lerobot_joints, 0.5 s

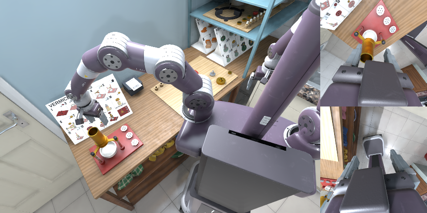R joints -24 18 28 107 0 26 24, 369 -50 264, 0 0 -100, 0 -100 0, 94. L joints 110 35 23 75 0 47 -99, -99 628 280, 0 0 -100, 18 -98 0, 67. Torso joints 857. Base. Camera -344 92 948, 51 34 -79, 42 -90 -12
{"right_j1.pos": -24.0, "right_j2.pos": 18.2, "right_j3.pos": 28.4, "right_j4.pos": 107.3, "right_j5.pos": -0.1, "right_j6.pos": 26.2, "right_j7.pos": 24.0, "right_grip.pos": 100, "left_j1.pos": 109.8, "left_j2.pos": 35.1, "left_j3.pos": 23.1, "left_j4.pos": 75.2, "left_j5.pos": -0.2, "left_j6.pos": 46.6, "left_j7.pos": -99.3, "left_grip.pos": 71, "t1.pos": 857.5, "forward.pos": 0.0, "left.pos": 0.0, "turn_left.pos": 0.0}

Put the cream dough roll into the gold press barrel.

{"right_j1.pos": -23.9, "right_j2.pos": 18.3, "right_j3.pos": 28.4, "right_j4.pos": 107.3, "right_j5.pos": 0.0, "right_j6.pos": 26.2, "right_j7.pos": 23.9, "right_grip.pos": 100, "left_j1.pos": 97.1, "left_j2.pos": 29.5, "left_j3.pos": 29.4, "left_j4.pos": 84.6, "left_j5.pos": 0.9, "left_j6.pos": 36.4, "left_j7.pos": -67.2, "left_grip.pos": 65, "t1.pos": 857.5, "forward.pos": -0.1, "left.pos": 0.2, "turn_left.pos": 0.0}
